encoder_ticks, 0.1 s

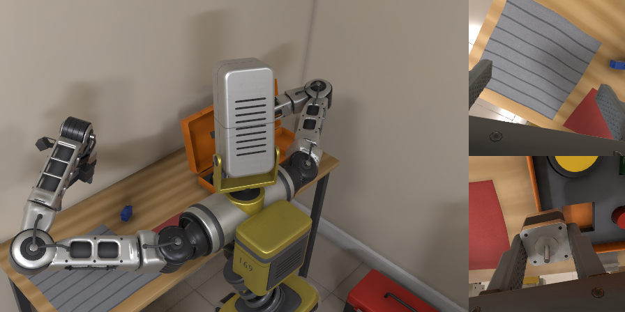R joints 123 60 -124 136 98 -75 64, 308 -213 98, 1 1 -100, 12 -99 -1, 42. L joints 119 64 -83 116 -75 111 -107, 370 286 289, 19 7 -98, 34 -94 0, 110. Torso joints 320. Base. Camera -605 719 1208, 55 -57 -61, -69 -72 6
3453,2729,638,3595,3166,1192,2772,42,3404,2780,1109,3362,1199,3310,835,110,320,0,0,2048

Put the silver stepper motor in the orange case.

3434,2803,627,3610,3124,1166,2759,34,3401,2782,1108,3365,1196,3308,835,110,322,0,0,2048
